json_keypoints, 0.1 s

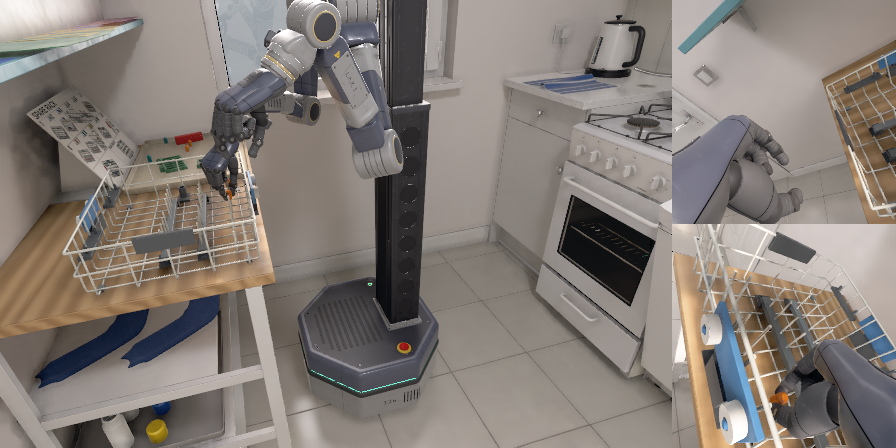R 394 109 884, 0 0 -100, 71 70 0, 1, tips 15 35 124, 16 57 126, 6 45 63, -10 43 56, -22 41 51. L 345 421 1097, 17 0 -98, -95 -26 -17, 17, tips 15 -24 124, 15 -69 125, 6 -43 75, -10 -41 66, -21 -40 59. Base. Camera 339 1112 1328, -19 -85 -50, -97 25 -6
{"right": {"points": [394.2, 108.9, 1003.6, 386.7, 101.4, 883.6, 401.6, 116.2, 883.6], "thumb": [15.2, 35.3, 124.4], "index": [16.1, 57.2, 125.8], "middle": [6.4, 45.3, 62.9], "ring": [-10.1, 42.7, 56.3], "little": [-22.2, 41.4, 51.1]}, "left": {"points": [323.9, 421.7, 1215.1, 327.0, 416.7, 1093.9, 362.3, 426.2, 1100.0], "thumb": [15.0, -24.2, 124.1], "index": [15.1, -69.1, 125.0], "middle": [5.9, -43.3, 74.5], "ring": [-10.0, -40.6, 66.3], "little": [-21.0, -39.5, 59.5]}, "base": [0.0, 0.0, 0.000]}

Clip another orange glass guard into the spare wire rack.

{"right": {"points": [393.7, 108.7, 1006.9, 386.4, 101.4, 886.9, 400.6, 115.4, 886.8], "thumb": [17.0, 45.3, 121.4], "index": [17.9, 46.9, 122.7], "middle": [6.3, 44.8, 63.2], "ring": [-10.2, 42.8, 56.8], "little": [-21.9, 41.3, 51.0]}, "left": {"points": [323.6, 421.5, 1215.5, 326.8, 416.5, 1094.2, 362.0, 426.1, 1100.4], "thumb": [14.8, -24.1, 123.9], "middle": [5.9, -44.1, 75.3], "little": [-20.9, -39.5, 59.5]}, "base": [0.1, 0.0, 0.000]}
